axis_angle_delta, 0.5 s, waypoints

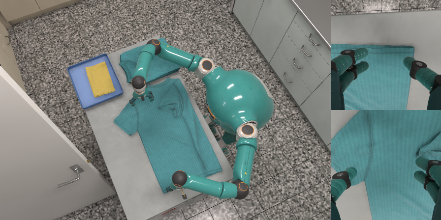R 511 -228 142, 0 0 -100, -100 8 0, 88, tips 0 -53 146, 12 52 147, -12 52 147. L 548 304 116, 0 0 -100, 99 -13 0, 53, tips 0 35 146, 12 -34 147, -12 -34 147. Base. Camera 724 538 1794, -17 -36 -92, -89 45 -1

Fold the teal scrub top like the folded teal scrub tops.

right position: 6.0 -8.4 -2.2; rotation: 0.04 -0.24 -0.97 1.4; gripper: 6.3; thumb: 0.0 1.3 0.0; index: 0.0 -1.4 0.0; middle: 0.0 -1.4 0.0
left position: 4.5 -1.5 0.2; rotation: 0.09 -0.30 0.95 1.0; gripper: 5.6; thumb: 0.0 0.1 0.0; index: 0.0 -0.1 0.0; middle: 0.0 -0.2 0.0
base: 0.0 0.0 0.0
